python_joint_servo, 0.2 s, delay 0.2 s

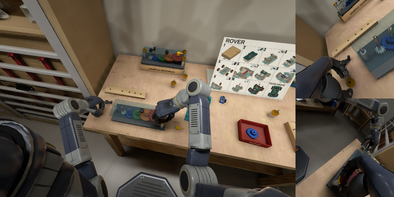R joints -37 27 29 84 26 -110 -87, 403 6 81, 0 0 -100, -29 96 0, 17, tips 14 30 123, 23 63 125, 6 62 124, -10 40 62, -21 39 56. L joints 92 -2 -56 104 21 -73 -38, 412 346 33, 0 0 -100, -100 1 0, 34, tips 15 -23 125, 24 -71 125, 6 -72 126, -10 -40 66, -21 -39 60. Torso joints 655. Base. Head 12 55. Camera 104 16 685, 56 12 -82, 21 -98 0
right.servo_j([-0.654, 0.472, 0.507, 1.466, 0.449, -1.915, -1.513])
right.gripper.move(0.017)
right.move_thumb(0.014, 0.030, 0.123)
right.move_index(0.023, 0.063, 0.125)
right.move_middle(0.006, 0.062, 0.124)
right.move_ring(-0.010, 0.040, 0.062)
right.move_little(-0.021, 0.039, 0.056)
left.servo_j([1.605, -0.030, -0.979, 1.809, 0.359, -1.266, -0.657])
left.gripper.move(0.034)
left.move_thumb(0.015, -0.023, 0.125)
left.move_index(0.024, -0.071, 0.125)
left.move_middle(0.006, -0.072, 0.126)
left.move_ring(-0.010, -0.040, 0.066)
left.move_little(-0.021, -0.039, 0.060)
torso.move(0.655)
base.move(0.000, 0.000, 0.000)
head.move(0.209, 0.961)

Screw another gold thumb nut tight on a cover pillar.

right.servo_j([-0.813, 0.273, 0.581, 1.719, 0.408, -1.611, -0.986])
right.gripper.move(0.002)
right.move_thumb(0.017, 0.049, 0.118)
right.move_index(0.022, 0.052, 0.122)
right.move_middle(0.006, 0.054, 0.121)
right.move_ring(-0.010, 0.041, 0.058)
right.move_little(-0.021, 0.040, 0.053)
left.move_middle(0.006, -0.071, 0.126)
head.move(0.208, 0.959)
